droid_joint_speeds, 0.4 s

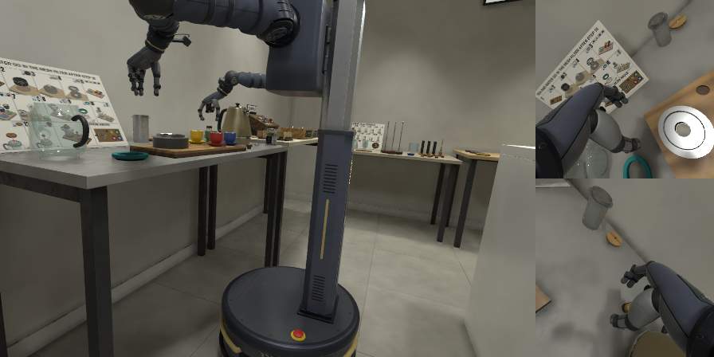R joints 61 64 -70 111 52 -60 44, 545 -277 930, 0 0 -100, 99 15 0, 60, tips 15 9 125, 24 84 125, 7 84 125, -10 40 66, -21 39 60. L joints 67 67 -67 129 55 -73 53, 479 230 1002, 0 0 -100, -98 17 0, 69, tips 15 -5 125, 24 -88 125, 6 -89 126, -10 -40 66, -21 -39 60. Torso joints 712. Base. Camera -228 1029 931, 32 -93 -19, -94 -34 7

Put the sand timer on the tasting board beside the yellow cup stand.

[0.02, 0.02, 0.03, -0.67, 0.62, 0.39, -1.03, 0.39, 0.000, 0.000, 0.000, 0.000, 0.000, 0.003, 0.000, 0.000, 0.000, 0.000, 0.000, 0.000, 0.000, 0.000, 0.000, 0.00, 0.00, 0.00, 0.00, 0.00, 0.00, 0.00, 0.28, 0.000, 0.000, 0.000, 0.000, 0.000, 0.000, 0.000, 0.000, 0.000, 0.000, 0.000, 0.000, 0.000, 0.000, 0.000, 0.000, 0.000, 0.000, 0.000]
